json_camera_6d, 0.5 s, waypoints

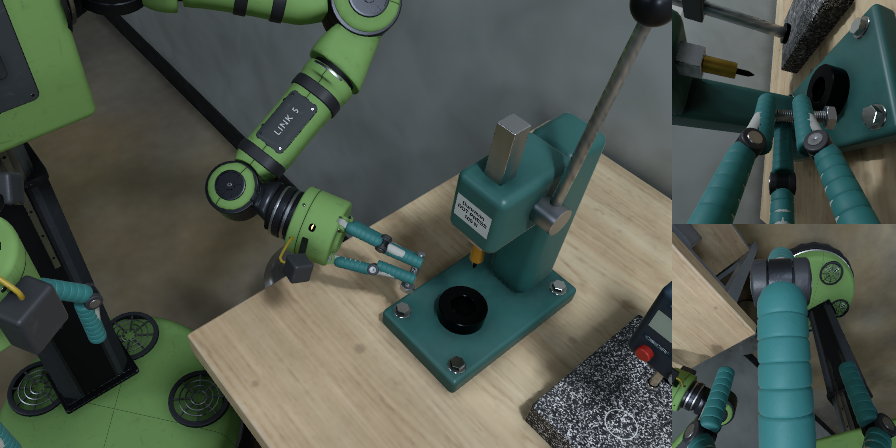R -233 116 500, -1 66 75, -79 45 -41, 102. L 87 48 781, 92 38 -12, -37 92 9, 15. Camera 720, 1 -66 -75
{"right": {"position": [-0.233, 0.116, 0.500], "rotation": [0.614, 0.598, -0.515, -0.789, 0.454, -0.414], "gripper": 0.102}, "left": {"position": [0.087, 0.048, 0.781], "rotation": [-0.144, 0.037, -0.989, -0.374, 0.923, 0.089], "gripper": 0.015}}

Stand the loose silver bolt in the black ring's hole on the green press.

{"right": {"position": [-0.234, 0.117, 0.501], "rotation": [0.614, 0.599, -0.514, -0.789, 0.454, -0.414], "gripper": 0.102}, "left": {"position": [0.112, 0.057, 0.783], "rotation": [-0.313, 0.263, -0.913, -0.206, 0.919, 0.336], "gripper": 0.000}}
